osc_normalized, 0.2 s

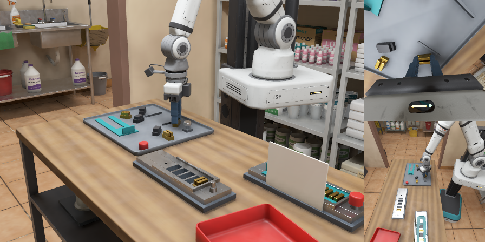R 170 -401 909, 0 0 -100, -84 54 0, 26. Base. Camera 1274 -756 1316, -89 30 -34, 32 95 0

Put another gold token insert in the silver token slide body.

[0.009, -0.004, 0.092, 0.000, 0.000, 0.000, 0.66, 0.000, 0.000, 0.000]
